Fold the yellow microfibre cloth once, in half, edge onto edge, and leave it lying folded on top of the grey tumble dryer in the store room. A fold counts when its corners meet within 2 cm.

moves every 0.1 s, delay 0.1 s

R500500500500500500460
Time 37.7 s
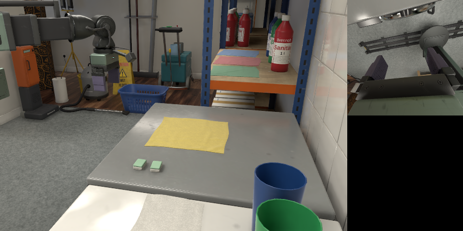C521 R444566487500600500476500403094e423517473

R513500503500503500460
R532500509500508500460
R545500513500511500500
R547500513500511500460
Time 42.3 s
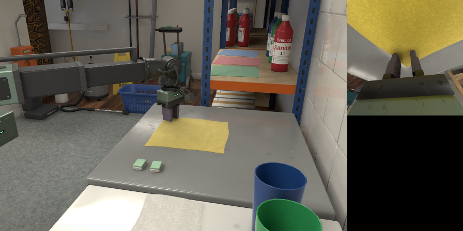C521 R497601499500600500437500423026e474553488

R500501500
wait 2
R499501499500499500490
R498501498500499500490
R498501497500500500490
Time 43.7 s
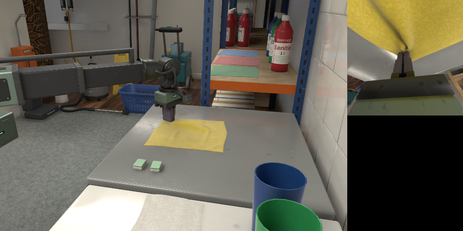C521 R495601497500600500437500422002e473553486

R499501499506499495500
R498500498511498490500
R497497495513496489500
R496495494514495489500
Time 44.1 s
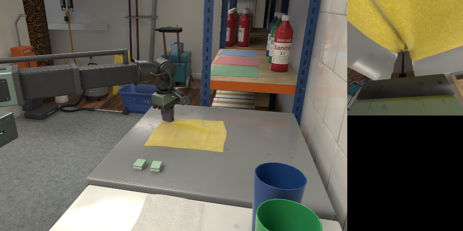C521 R494601497510599513441517421002e467553479

R495493492515494490500
R493491490514492491500
R492490486513490492500
R490490484511488493500
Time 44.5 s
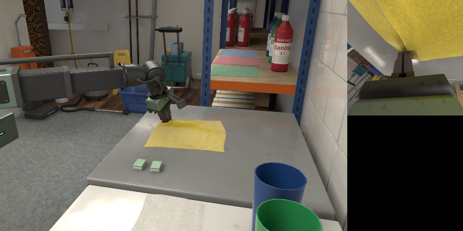C521 R491597492520591536455541421002e458553465

R489491479510486494500
R489491475510485496500
R490491474510485497500
R491491474509485497500
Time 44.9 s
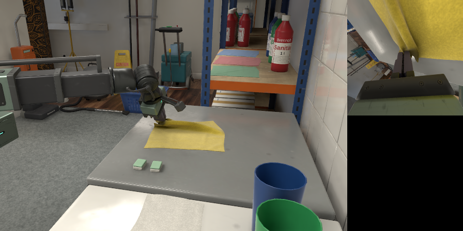C521 R487593482516583554476556421002e455553449

R492493472507484499500
R493496469504483500500
R495498467502483500500
R496500467500483500500
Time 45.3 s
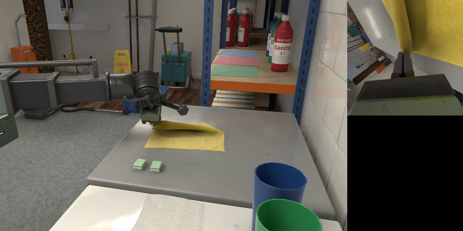C521 R484591468503578562497563422002e458553434

R498505469496483500500
R499508473492485500500
R500506484494491501500
R500503495497497501500
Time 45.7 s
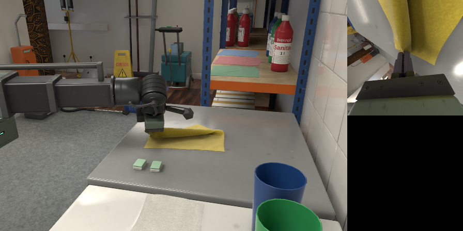C521 R483592457491582557513557419002e463552427

hold
hold
R500507493492498498500
R500513484485495497500
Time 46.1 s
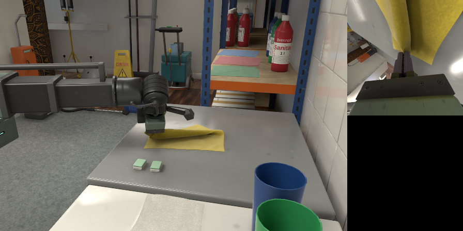C521 R483593456490583554514555418002e463553427

R499513481483494497500
R499511483483494497516
R500507490489496498500
R500503496
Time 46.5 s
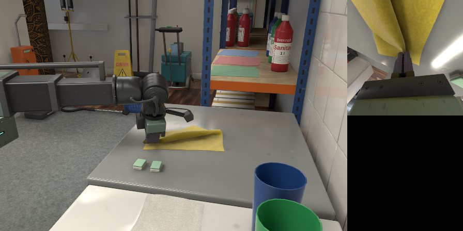C521 R483598449491594533524534409002e463553430

R500501499
hold
hold
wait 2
R500495499507500502508
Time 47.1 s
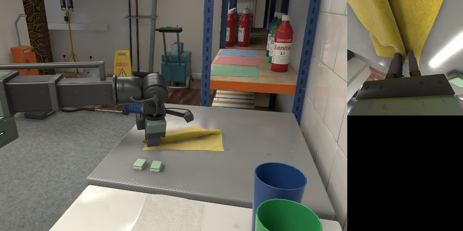C521 R483599448491595531524533409018e463553430

R500490498514500505500
R500487498516500505500
R501486499516500504500
R503485501516502502500
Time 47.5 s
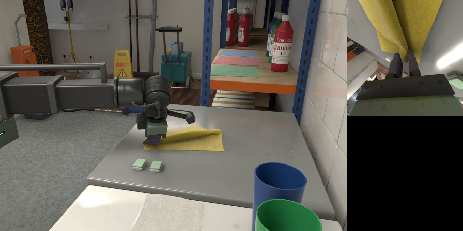C521 R483595448486587547522548415022e465553424

R507486505514506500500
R512489512510510500500
R517492518507514501500
R520495522504517501500
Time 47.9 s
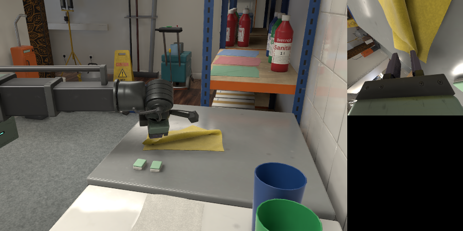C521 R486590450489576564514565425026e466553419

R521496523503517501500
R521497523502517502500
R521499522501517502500
R521500523500517502500
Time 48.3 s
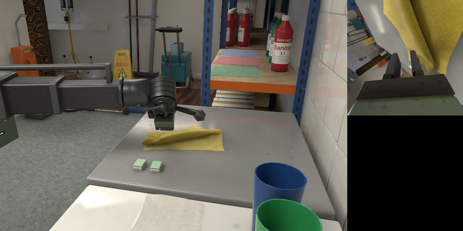C521 R496588462506573568491569428026e469553427

R521502523498517503500
R520505522496517503500
R519506521495517502500
R518508519494516502500
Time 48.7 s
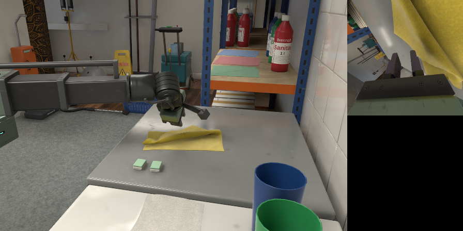C521 R504589471518575563472566430026e471552436

R517509519492515501500
R517509518491515501500
R515507516491513501500
R509504509494508500500
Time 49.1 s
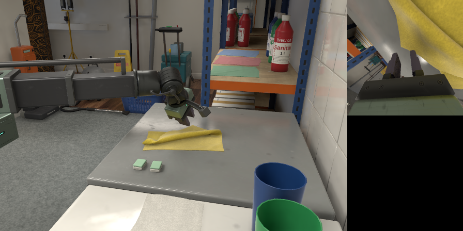C521 R513593480530583547452556432026e474553452

R502501503
hold
hold
R503505499496503504500
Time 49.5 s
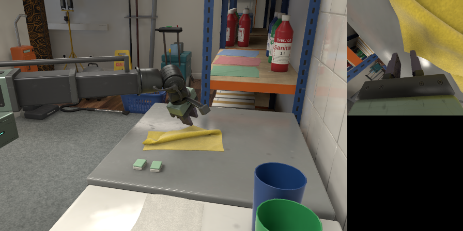C521 R514594481532585543449553432026e474553454

R506509498492506508500
R507511499489505509500
R504510500488504509500
R502509500488502510500
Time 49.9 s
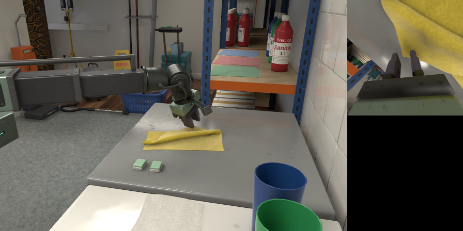C521 R516598481525592529440539430026e481553460

R501507500488501510500
R500506500489500510500
R500505500489500510500
R501505501489500511500
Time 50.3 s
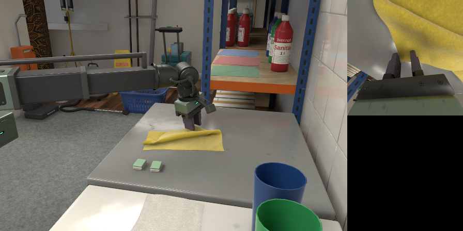C521 R516600481511599512434516426024e488552468

R501504500490500510475
R500502499495500506500
R499501499
R498501498
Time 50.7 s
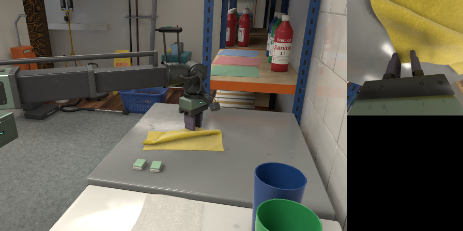C521 R516601481499600500433500426023e493553472

R497501497
R497501497
R497501497
hold
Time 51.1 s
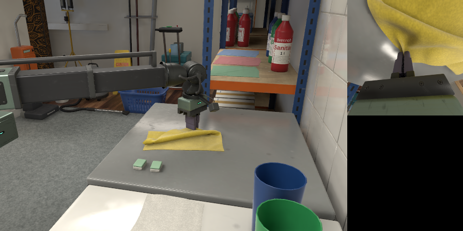C521 R515601479500600500433500426002e491553471

R500501499
hold
hold
R500501499505498494500
R499499498510497489500
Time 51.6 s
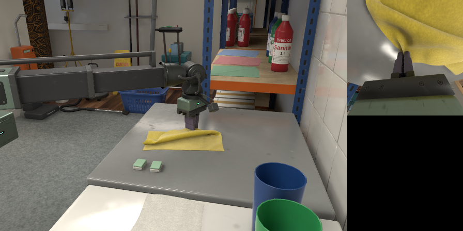C521 R515601479503600503434504425002e490553469

R499497497513495488500
R500495496514494488500
R499493495515492490500
R499491495515490491500
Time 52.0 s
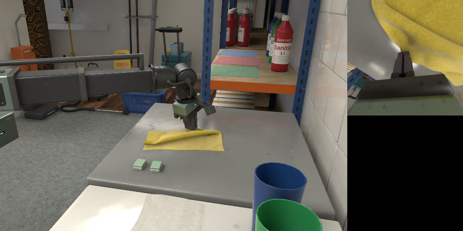C521 R514599478517595524444530423002e482553458

R499490494514489492500
R499489493512488492500
R499490492510486493500
R499491491508485494500
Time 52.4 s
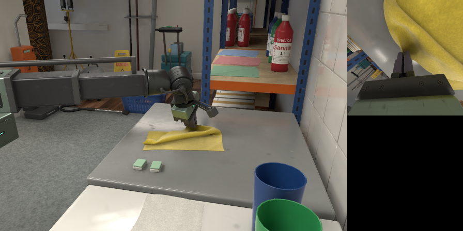C521 R514596475521588543460548422002e480553450

R499492490508484495500
R500493489507484498500
R501494489506483499500
R501495489505482500500
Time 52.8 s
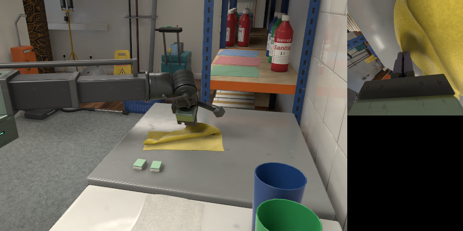C521 R514592471513581557482558421002e482553440

R500496488503482500500
R501498488502482500500
R502499488501481501500
R503499487501481501500
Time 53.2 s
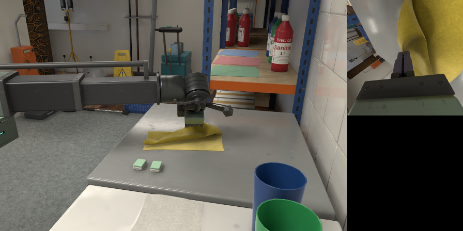C521 R514591465494578562508562422002e492553432

R503499487500482501500
R503500488500482500500
R504500488500482500500
R504500487499482499500
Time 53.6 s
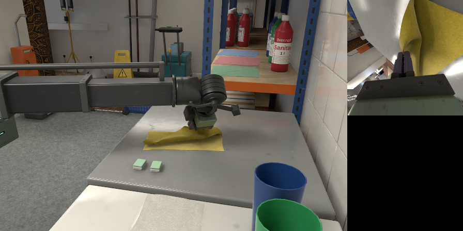C521 R516591459477578558529563428002e502553428

R505502488499481499500
R506503488498481500500
R507503489497482499500
R507503489497482498500
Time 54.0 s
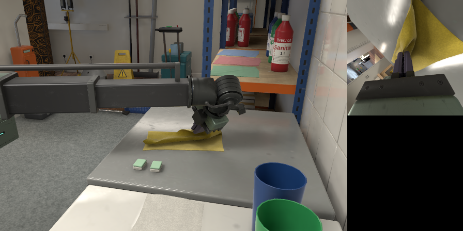C521 R519591454463580548549561438002e512553428

R507505490497483497500
R508506490497483495500
R508506490497483493500
R509507491496484493500
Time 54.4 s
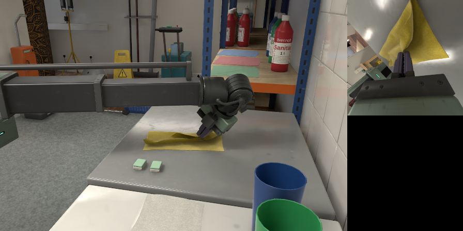C521 R522594449458584534569554451002e518553430

R509507491494484494500
R508506492493485494500
R505504496495491496500
hold
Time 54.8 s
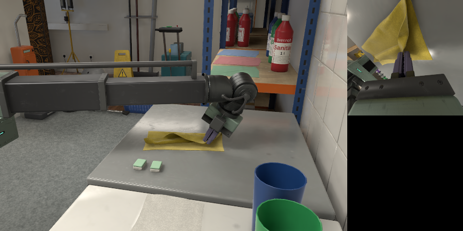C521 R525596446460590519581545462002e520552434

hold
hold
hold
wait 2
R505502498500494498500
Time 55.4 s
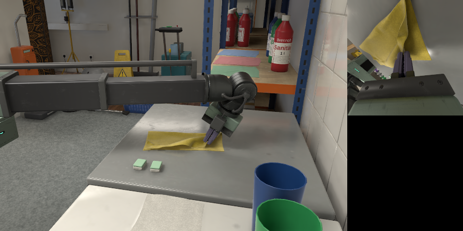C521 R525596446460590518581544462002e520552434

R509504495499489495500
R510505494498487494500
R510504495498487494500
R510504495498487495500
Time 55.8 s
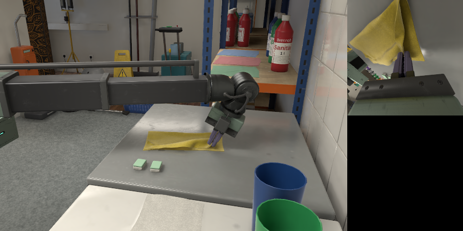C521 R529598444464592511589538475002e522553436

R509503495498488495500
R506502497499493497500
R502500499499497499500
hold
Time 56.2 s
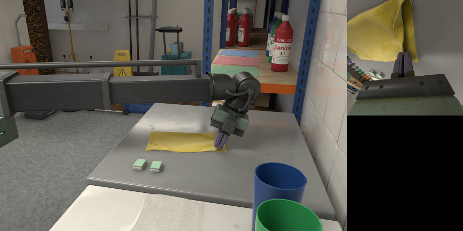C521 R532599443467594505594533487002e523553437

hold
R500501500500500500516
hold
hold
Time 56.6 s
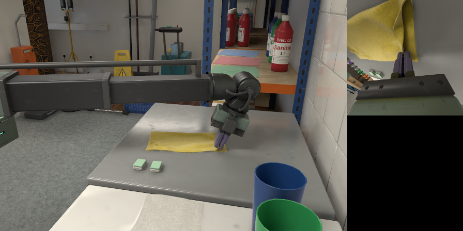C521 R532599443468595504594533488002e523553438

hold
hold
hold
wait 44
R500499500502501500500
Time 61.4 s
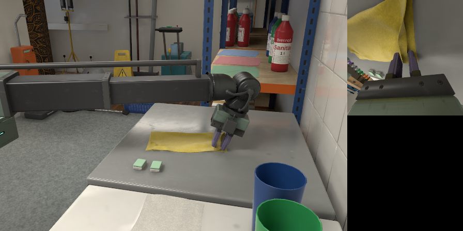C521 R532599443468595504594533488018e523553438

R501497500508502503500
R502494500514502505500
R502494500516502504500
R501492500517503502500
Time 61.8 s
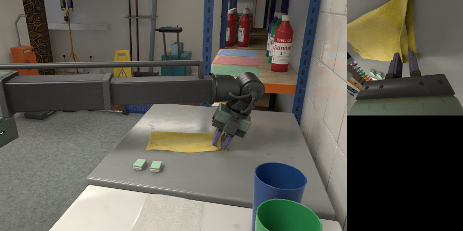C521 R533597443463591518592539491018e526553431

R501491499518504501500
R500489500518504501500
R491488500517503500500
R483489500514502500500
